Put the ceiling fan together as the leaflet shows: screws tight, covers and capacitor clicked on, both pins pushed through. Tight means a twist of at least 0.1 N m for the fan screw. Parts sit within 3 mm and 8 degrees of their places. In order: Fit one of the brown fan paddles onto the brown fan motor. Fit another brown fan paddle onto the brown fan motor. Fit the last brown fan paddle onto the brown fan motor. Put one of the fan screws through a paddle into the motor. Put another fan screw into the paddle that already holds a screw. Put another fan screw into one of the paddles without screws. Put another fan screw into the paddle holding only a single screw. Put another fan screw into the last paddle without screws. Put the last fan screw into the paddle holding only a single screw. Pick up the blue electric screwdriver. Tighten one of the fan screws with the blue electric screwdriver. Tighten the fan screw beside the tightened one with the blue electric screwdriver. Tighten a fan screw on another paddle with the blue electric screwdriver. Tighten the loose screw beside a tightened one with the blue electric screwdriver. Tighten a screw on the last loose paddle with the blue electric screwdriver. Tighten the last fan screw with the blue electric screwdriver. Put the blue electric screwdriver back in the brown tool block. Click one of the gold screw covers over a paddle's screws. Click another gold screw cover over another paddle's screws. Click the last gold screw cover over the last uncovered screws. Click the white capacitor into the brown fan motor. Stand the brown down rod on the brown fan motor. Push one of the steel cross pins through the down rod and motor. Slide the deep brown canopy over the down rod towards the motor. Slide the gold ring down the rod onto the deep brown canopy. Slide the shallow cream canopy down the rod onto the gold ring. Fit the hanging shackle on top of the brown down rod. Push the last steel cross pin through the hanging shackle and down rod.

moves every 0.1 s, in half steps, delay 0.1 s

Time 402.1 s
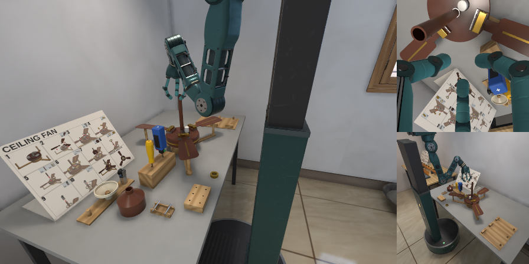C524 R474550460488598514500514401037t500473652i523514652m477513652e518543404

R480548400498494507500
R485548399495492506500
R488548397494492505500
R488550394492494506500
R487552395491494504500
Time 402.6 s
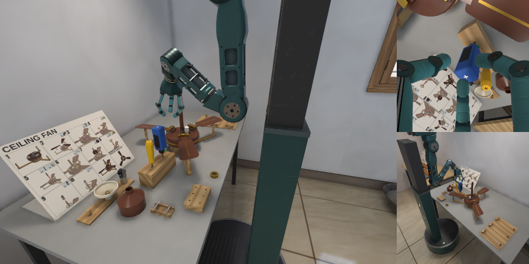C524 R469563431481598511506512401037t500473652i523514652m477513652e537542398

R483556400490494503500
R480556403488494501500
R482556406489494498500
R487546422490496497500
R491534442492496499500
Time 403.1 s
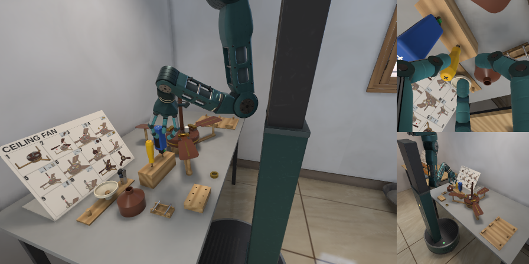C524 R465576408480598504510506401037t500473652i523514652m477513652e539541405

R493522460
R497516472496498498500
R498508487
R499502496497500500500
hold
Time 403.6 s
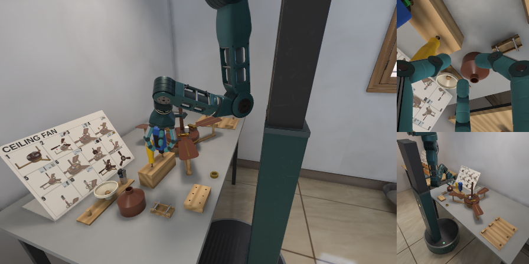C524 R464580400481598500512502401037t500473652i523514652m477513652e536542406

R500500500
Rt500499501i501500501
Rt500491503i507504503m492504503
Rt500473505i523513505m477514505
Rt500459503i537522503m461523503
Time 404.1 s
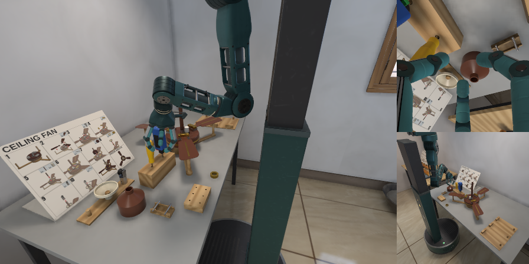C524 R464580400481598499512502401056t500462655i531518655m469518655e537542406

Rt500457498i540523497m459524497
Rt500469495i529517495m471517495
Rt500484496
Rt500493498
hold
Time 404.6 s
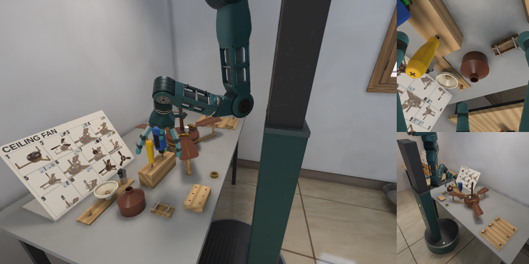C524 R464580400481598499512502401148t500417653i572542653m427542653e537542406

hold
R497512482499498498500t500510500i497498500m504498500
R495524464t500514500i492495500m509495500
R492538439496496495500i490494500m510494500
R490550423495496494500t500507499i491495499m509495499
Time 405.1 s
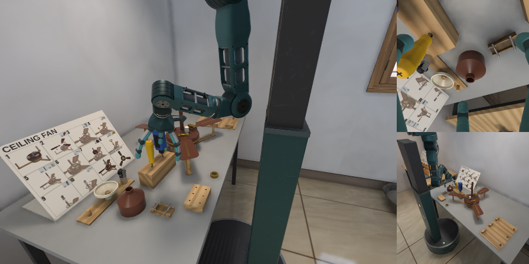C524 R463585393482598498513500401131t500428653i565537653m435537653e533542406

R488562414497494490500t500505500i491495500m509495500
R487570415501494484500t500504500i490494500m509495500
R486580431503494480500t500505500i490494500m510494500
R487590450503496480500t500506500i490494500m510495500
R494590472502496486500t500507500i490494500m510494500
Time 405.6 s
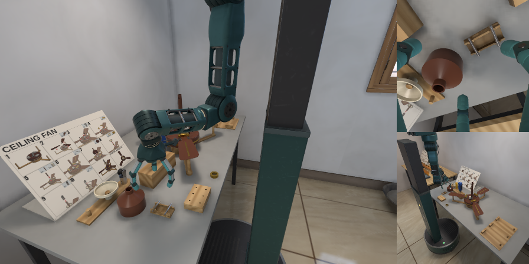C524 R460605374496600499518500402103t500436652i550529653m449529653e518543397

R498580487502498493500t500508500i490494500m510494500
R502560496t500508500i490494498m510494499
R502538499t500508500i490494493m510494494
R502518499499500498500t500508500i490494489m510494489
Rt500510499i489494486m511494485
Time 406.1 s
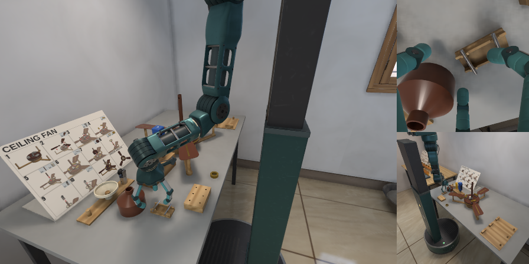C524 R460619372500600500519500402070t500449652i534520646m466520647e514542394

R500500500500500500500t500512493i490494490m510494489
Rt500512490i491495495m509495495
Rt500511487i491495499m509495499
Rt500512490i489494499m511494499
Rt500509494i495497499m505497499
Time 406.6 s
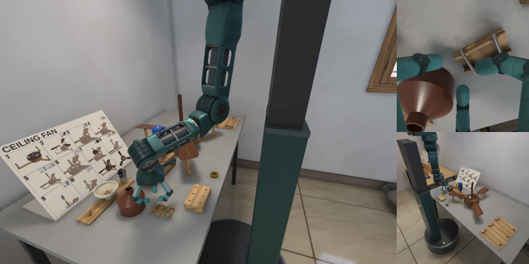C524 R460619372500600500519500402035t500468639i519511637m480511637e514542394

Rt500507498i495497500m505497500
Rt500505499
Rt500505500
Rt500507500
hold
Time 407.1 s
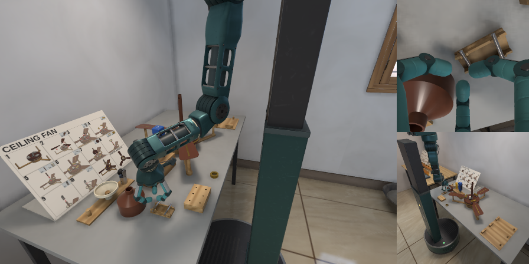C524 R460619372500600500519500402021t500478636i515508637m485509637e514542394

Rt500505500
Rt500501499i498499498m503499498
Rt500501500i500500499m501500500
R500506500i499499499m502499499
R502522499t500503499i497498498m503498498
R503534498t500501500i500500501m499500500
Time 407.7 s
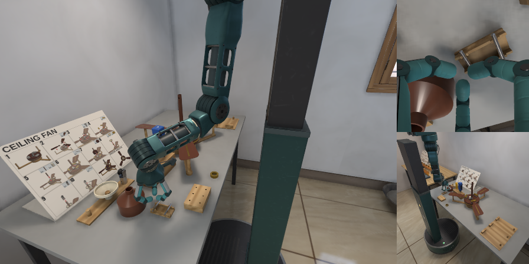C524 R460620372500600500518500402016t500482636i514508636m487508636e513542393

R503530500
R500520500t500500501
R498512501
R500510503
hold
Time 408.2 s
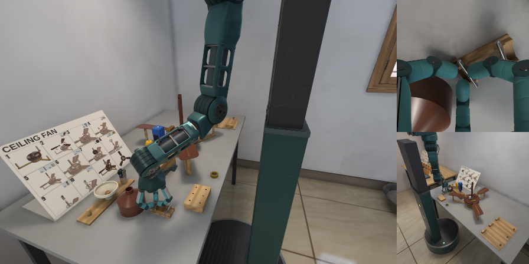C524 R461626372500600500519500402015t500484637i513508636m486508636e512542392

hold
R500500500
Ri501501500
Rt500504500i497498500m503498500
Rt500505500i496498500m504498500
Rt500505500
Rt500500499i495497499m504498500
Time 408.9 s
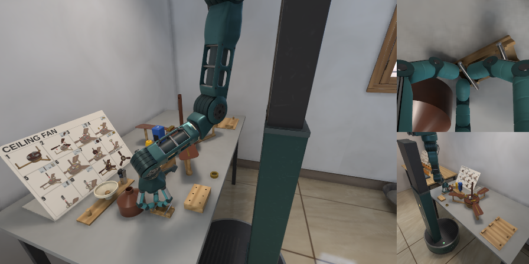C524 R461626373500600500518500402011t500486637i512507637m489507636e512542392

Rt500500499i499499499m504498500
Rm504498500
Rt500503498i496498498m502499498
Rt500504498i495497497m503498497
Ri494496497
